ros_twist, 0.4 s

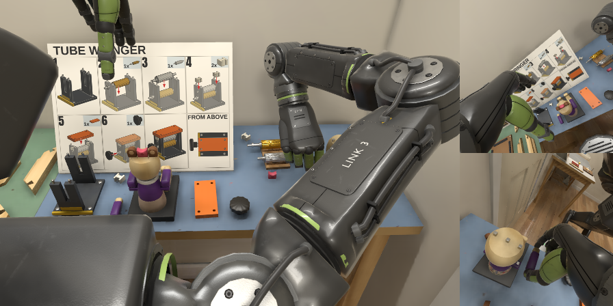R 400 -392 97, 1 -22 -98, -100 -2 0, 31, tips 15 14 125, 16 76 125, 6 45 63, -10 43 55, -22 42 51. L 355 -64 361, 0 0 -100, -100 0 0, 96, tips 15 12 123, 21 -106 124, 4 -106 125, -13 -107 122, -28 -104 102. Camera -109 -205 546, 78 -3 -62, -4 -100 0

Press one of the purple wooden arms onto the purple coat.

right_twist: {linear: {x: -0.001, y: -0.003, z: -0.001}, angular: {x: 0.00, y: 0.01, z: -0.01}}
right_gripper: {position: 0.016}
right_thumb: {thumb_x: 0.000, thumb_y: 0.000, thumb_z: 0.000}
right_index: {index_x: 0.000, index_y: 0.000, index_z: 0.000}
right_middle: {middle_x: 0.000, middle_y: 0.000, middle_z: 0.000}
right_ring: {ring_x: 0.000, ring_y: 0.000, ring_z: 0.000}
right_little: {little_x: 0.000, little_y: 0.000, little_z: 0.000}
left_twist: {linear: {x: 0.000, y: 0.001, z: 0.000}, angular: {x: 0.00, y: 0.00, z: 0.00}}
left_gripper: {position: 0.096}
left_thumb: {thumb_x: 0.000, thumb_y: 0.000, thumb_z: 0.000}
left_index: {index_x: 0.000, index_y: 0.000, index_z: 0.000}
left_middle: {middle_x: 0.000, middle_y: 0.000, middle_z: 0.000}
left_ring: {ring_x: 0.000, ring_y: 0.000, ring_z: 0.000}
left_little: {little_x: 0.000, little_y: 0.000, little_z: 0.000}
